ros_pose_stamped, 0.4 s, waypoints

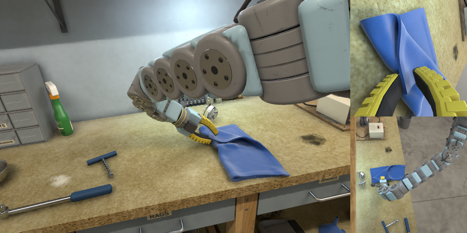R 547 -350 31, -59 -49 -64, -49 -41 77, 18. Base. Camera 300 291 444, 47 -77 -43, -87 -49 -8
pose: {position: {x: 0.5465, y: -0.3495, z: 0.0308}, orientation: {x: 0.820, y: -0.385, z: -0.179, w: 0.385}}
gripper: {position: 0.0185}
base: {forward: 0.0000, left: 0.0000, turn_left: 0.000}

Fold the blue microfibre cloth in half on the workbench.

pose: {position: {x: 0.5460, y: -0.3487, z: 0.0318}, orientation: {x: 0.820, y: -0.385, z: -0.178, w: 0.385}}
gripper: {position: 0.0076}
base: {forward: 0.0001, left: 0.0000, turn_left: 0.000}
